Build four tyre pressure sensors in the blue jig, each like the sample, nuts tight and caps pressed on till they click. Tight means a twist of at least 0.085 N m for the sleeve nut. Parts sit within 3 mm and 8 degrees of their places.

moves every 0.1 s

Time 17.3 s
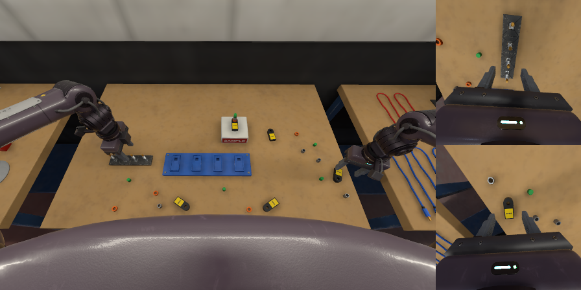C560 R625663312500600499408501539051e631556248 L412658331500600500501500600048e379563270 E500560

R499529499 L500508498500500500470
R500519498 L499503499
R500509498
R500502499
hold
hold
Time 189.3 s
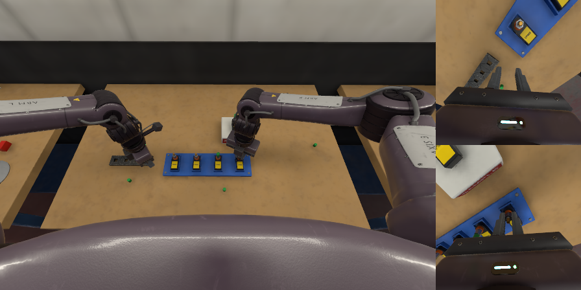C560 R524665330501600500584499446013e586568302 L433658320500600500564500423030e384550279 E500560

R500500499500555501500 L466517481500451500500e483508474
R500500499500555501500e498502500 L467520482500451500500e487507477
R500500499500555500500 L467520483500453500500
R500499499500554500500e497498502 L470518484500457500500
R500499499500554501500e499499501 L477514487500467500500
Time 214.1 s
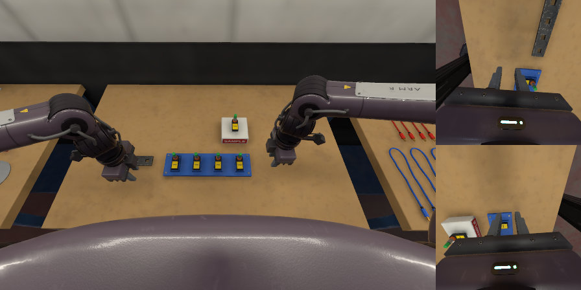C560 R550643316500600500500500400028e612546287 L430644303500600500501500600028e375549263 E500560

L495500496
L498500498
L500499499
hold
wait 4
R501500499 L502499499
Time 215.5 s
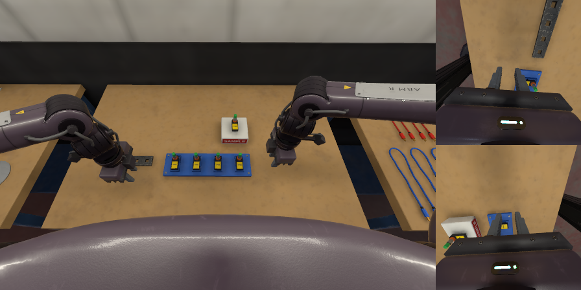C560 R550644315500600500500500400028e612546287 L429644302500600500501500600028e374549261 E500560

hold
hold
hold
hold
hold
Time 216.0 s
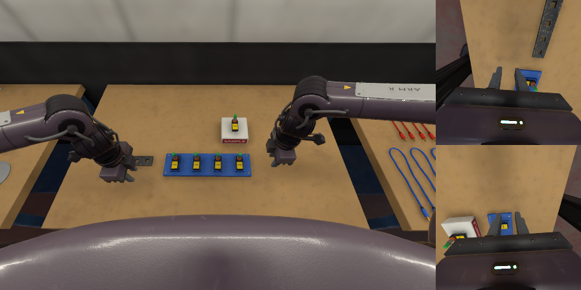C560 R550644315500600500500500400028e612546287 L429644302500600500501500600028e374549261 E500560

done
